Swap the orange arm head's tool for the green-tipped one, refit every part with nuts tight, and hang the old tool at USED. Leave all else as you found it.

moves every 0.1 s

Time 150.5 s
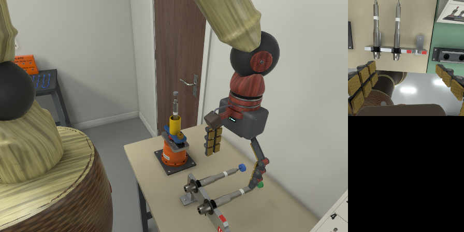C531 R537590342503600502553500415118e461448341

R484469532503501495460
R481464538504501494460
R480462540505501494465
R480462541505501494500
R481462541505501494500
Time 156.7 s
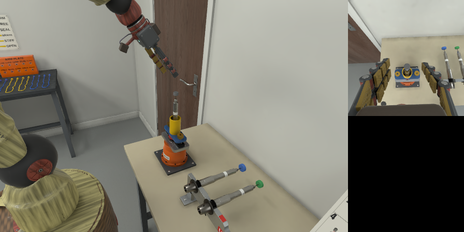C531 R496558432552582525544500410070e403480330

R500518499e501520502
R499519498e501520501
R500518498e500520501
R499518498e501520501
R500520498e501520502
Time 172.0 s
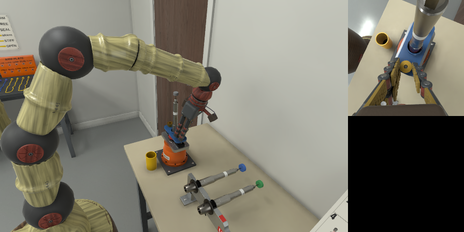C531 R510623422470594518554501584025e442527359

R501497501501451499500
R500497501502459499500
R500497500502470500500
R500497499502484500500
R500498499501494500500
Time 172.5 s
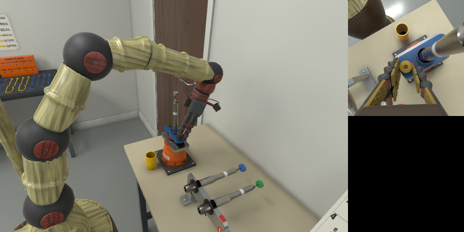C531 R510623423466594501502500600025e449531367

hold
hold
R500498498501500500515
R500498498501501500508
R500498498501502500500
R501498498501504500500
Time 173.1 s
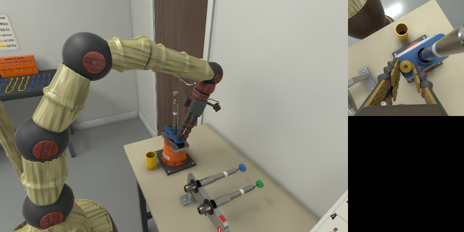C531 R511623423466594502504499600029e449531366

R500499497501511500500
R500499496500521500500
R499498496500534500500
R499498496500544500500
R498499496500548500500
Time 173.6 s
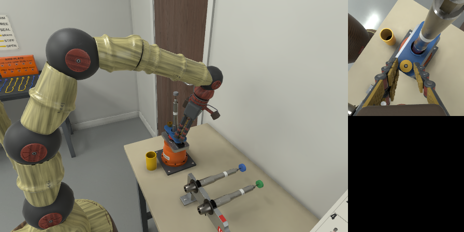C531 R511623422470594517547499588034e444528360

R498498496500549500500
R497498497500550500500
R497498497500550500500
R497498498500550499500
R497498498500549499500
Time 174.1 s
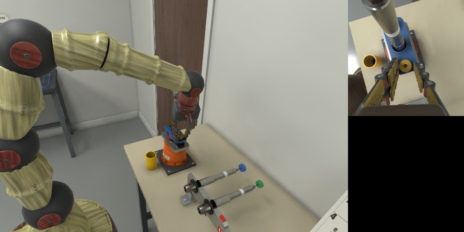C531 R509623421497594535599500511034e427523350

R496498499500548500500
R496498500500547500500
R497498500500545500500
R498499500500542500500
R498498500500541500500
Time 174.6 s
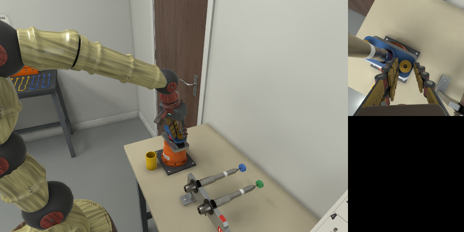C531 R508623421522594527577500436034e415522344

R498498500500540500500
R498497501501539500500
R498499501501535500500
R499499501501529500500
R499498500500517500500
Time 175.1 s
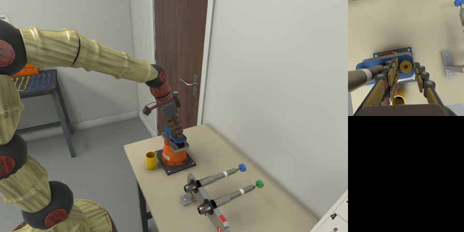C531 R507623422533594510528501404034e415522345

R500498499
hold
hold
R499499498501500501482
hold
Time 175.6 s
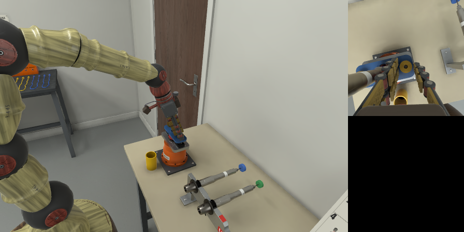C531 R507623422533594510526501403034e415522346

R499498498500498500500
R499498499500496500500
R500498498500489500500
R500498497500480500500
R501499497500470500500
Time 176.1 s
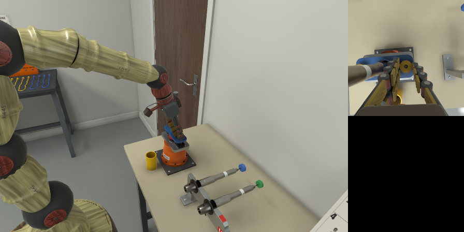C531 R507623422531594515541501409026e414522345

R501499497500463500500
R501499497500461500500
R501499497500461499500
R502499497500460499500
R502498498500457499500
